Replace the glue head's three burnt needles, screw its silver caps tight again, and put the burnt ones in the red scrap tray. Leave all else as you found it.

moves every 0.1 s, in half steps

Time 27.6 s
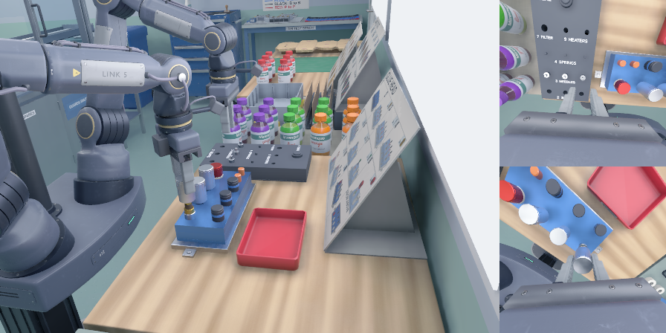C526 R462597432500600500553500415032e406521380 L481595503500600500477500403028e414510534

R492446484500508500500 L494498482
R485462468500518500500 L487496462
R479482450499528502500 L481496434
R473494438500534500500 L476496415
R469500432500536500500 L473496405
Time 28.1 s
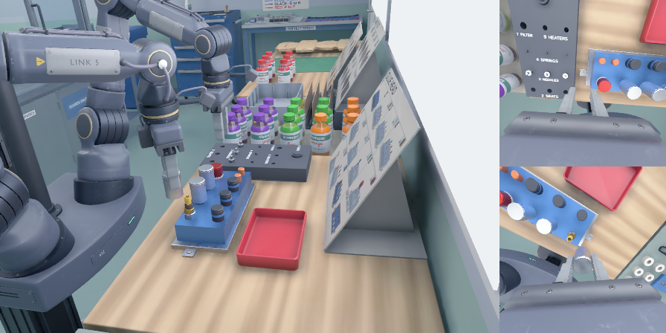C526 R458590420500600500533500406032e394517379 L477595488500600500477500403028e416510531

R469500430500538500500 L472496401
R469500430500538500500 L472496401
R469500430500538500500 L471496398498500499500
R468500428499538502500 L470496397
R469500432499538502500 L473496399
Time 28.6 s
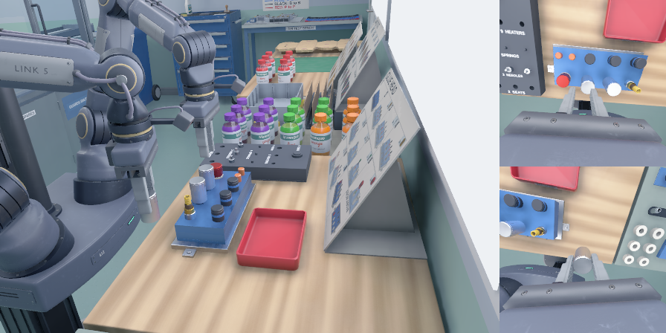C526 R450591402500600500499500400032e378513380 L470594462500600500478500403028e422510520

R471500431500538500500 L472498401
R469500430498538499500 L472498401
R468500428498538499500 L472496404
R469500432500538500500 L476498412
R472500439500534500500 L479510430
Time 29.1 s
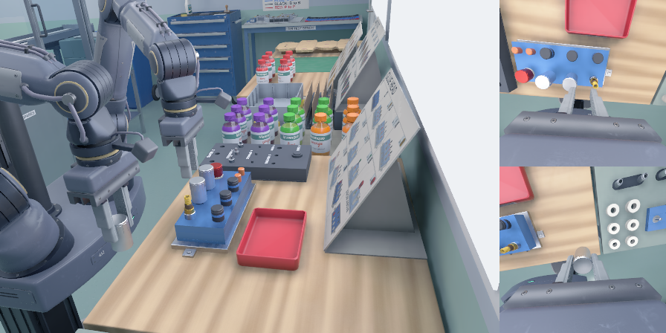C526 R443591383500600501466501406032e368511385 L464594437500600500478500403028e427512504

R475498447499530502500 L484522446
R481498462499522502500 L491526470
R489498476499514502500 L496524489
R495498491 L499514502
R497498498
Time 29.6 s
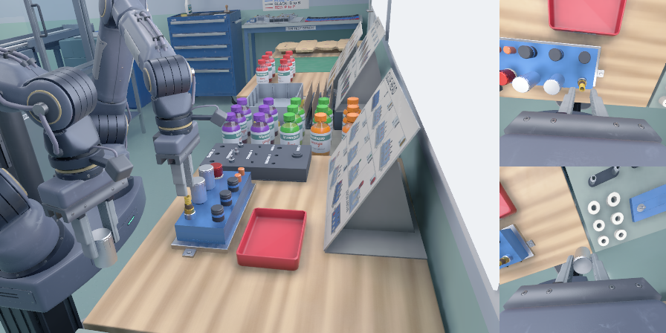C526 R440591375499600500452500412032e365511386 L462600431500600500478500403028e429514497

hold
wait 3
R499498504
L499500504
R499498504
hold
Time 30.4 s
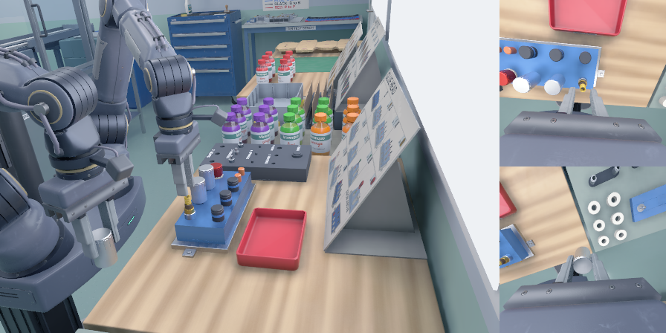C526 R440591376499600500453500412032e365511386 L462600431500600500477500403028e429514497

hold
hold
L499514502
L497532500
L498536503
L498526503
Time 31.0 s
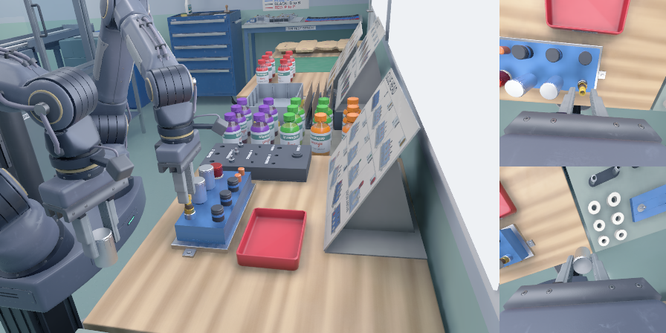C526 R440592376499600500453500412032e365511386 L462605431500600500478500403028e430515496

R498498503 L498514503
hold
hold
L499498502500500500482
hold
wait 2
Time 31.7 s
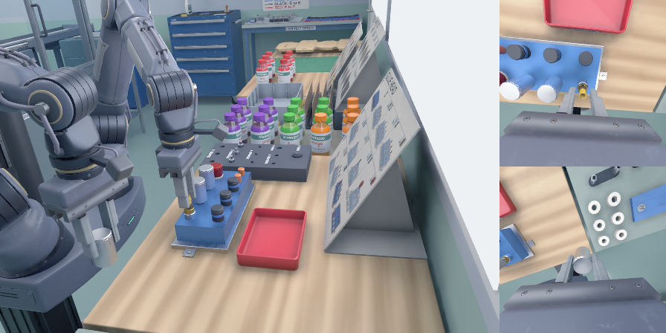C526 R439592376499600500453500412032e365511386 L462607431500600500478500403021e430516495

hold
hold
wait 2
L499478502
L501456506
L504446524
